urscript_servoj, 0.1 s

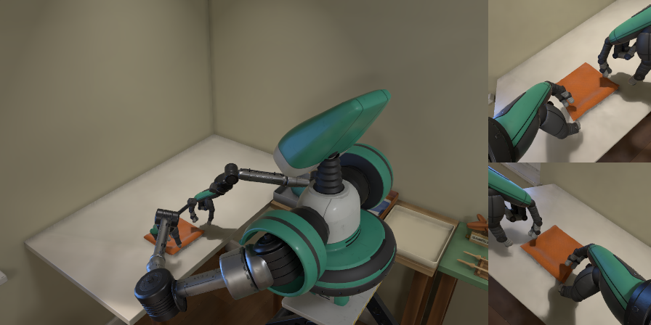R joints 45 32 -46 95 44 -66 34, 553 -75 67, -11 24 -97, 97 23 -5, 42, tips 15 18 125, 24 75 126, 6 75 125, -10 40 66, -22 39 60. L joints 66 41 -75 94 55 -52 48, 555 68 67, -11 -24 -96, -97 23 5, 41, tips 15 -19 125, 24 -75 125, 6 -75 125, -10 -40 66, -21 -39 60. Torso joints 275. Base. Camera -338 833 1072, 52 -68 -51, -80 -61 0
servoj([0.7904, 0.5621, -0.8057, 1.6514, 0.7708, -1.1433, 0.6013]) # right
rq_move(144) # right
set_thumb([0.015, 0.018, 0.125]) # right
set_index([0.024, 0.075, 0.126]) # right
set_middle([0.006, 0.075, 0.125]) # right
set_ring([-0.010, 0.040, 0.066]) # right
set_little([-0.022, 0.039, 0.060]) # right
servoj([1.1591, 0.7115, -1.3133, 1.6426, 0.9571, -0.9094, 0.8442]) # left
rq_move(147) # left
set_thumb([0.015, -0.019, 0.125]) # left
set_index([0.024, -0.075, 0.125]) # left
set_middle([0.006, -0.075, 0.125]) # left
set_ring([-0.010, -0.040, 0.066]) # left
set_little([-0.021, -0.039, 0.060]) # left
set_torso([0.275])
set_base([0.000, 0.000, 0.0000])

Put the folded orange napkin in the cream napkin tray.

servoj([0.7777, 0.5464, -0.8164, 1.6430, 0.7456, -1.1235, 0.6107]) # right
rq_move(146) # right
set_thumb([0.015, 0.019, 0.124]) # right
servoj([1.1438, 0.7071, -1.3163, 1.6293, 0.9399, -0.8899, 0.8474]) # left
rq_move(146) # left
set_index([0.023, -0.075, 0.126]) # left
set_middle([0.006, -0.075, 0.126]) # left
